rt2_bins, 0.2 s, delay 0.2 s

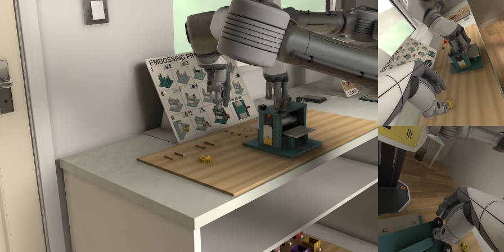R 530 79 914, 1 1 -100, -70 71 0, 28, tips 15 28 134, 26 73 135, 7 73 135, -11 44 71. L 568 286 957, 0 0 -100, -50 87 0, 29, tips 15 -28 134, 25 -73 136, 7 -73 135, -11 -44 72. Base. Camera -282 1229 1281, 69 -67 -29, -70 -71 -3

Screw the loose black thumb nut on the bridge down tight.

0 128 128 129 128 128 190 204 129 132 128 128 125 128 128 125 128 128 128 128 128 128 128 128 128 128 185 128 128 128 128 128 128 128 128 128 128 128 128 128 128 128
